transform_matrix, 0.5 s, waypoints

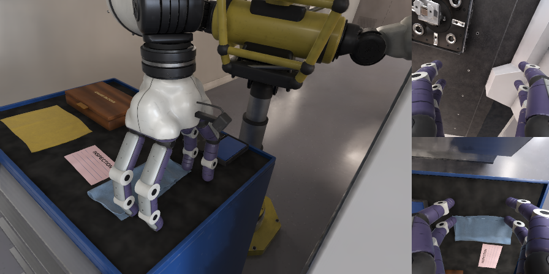R 883 15 27, 1 8 -100, 98 -17 0, 139, tips 29 -83 235, 29 82 235, -29 84 234, -29 -85 234. L 517 867 134, 0 0 -100, 0 -100 0, 202, tips 29 117 235, 29 -117 234, -29 -117 234, -29 117 234. Camera 1250 206 417, -79 -29 -54, -40 91 10
right matrix: 0.173 0.985 0.013 0.883 0.981 -0.174 0.081 0.015 0.082 -0.001 -0.997 0.027; gripper: 0.139; thumb: 0.029 -0.083 0.235; index: 0.029 0.082 0.235; middle: -0.029 0.084 0.234; ring: -0.029 -0.085 0.234
left matrix: 1.000 0.000 0.000 0.517 0.000 -1.000 0.000 0.867 0.000 0.000 -1.000 0.134; gripper: 0.202; thumb: 0.029 0.117 0.235; index: 0.029 -0.117 0.234; middle: -0.029 -0.117 0.234; ring: -0.029 0.117 0.234

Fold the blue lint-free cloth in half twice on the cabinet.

right matrix: 0.175 0.985 -0.001 0.883 0.980 -0.174 0.093 0.015 0.091 -0.018 -0.996 0.051; gripper: 0.140; index: 0.029 0.083 0.235; ring: -0.029 -0.084 0.234
